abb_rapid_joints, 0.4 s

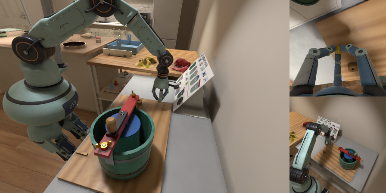R joints -8 48 81 -1 44 158, 565 81 835, 0 0 -100, -86 -51 0, 14, tips 0 -14 146, 14 8 146, -13 8 146. Torso joints 280. Base. Camera 496 -586 1295, -3 83 -56, 100 6 4
MoveAbsJ [-7.7,47.6,81.0,-1.3,44.1,158.2], vmax, fine, tool0;
g_MoveTo 14.4;
Set_thumb [0.0,-14.0,146.0];
Set_index [14.2,8.1,145.9];
Set_middle [-13.3,7.5,145.9];
Set_torso [280.0];
Set_base [0.0,0.0,0.0];

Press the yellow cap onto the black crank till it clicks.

MoveAbsJ [-6.3,39.0,83.7,-0.9,49.9,156.5], vmax, fine, tool0;
g_MoveTo 0.4;
Set_thumb [0.0,-4.0,141.0];
Set_index [1.4,0.7,139.0];
Set_middle [-0.3,0.5,138.8];
Set_base [0.0,0.1,0.0];
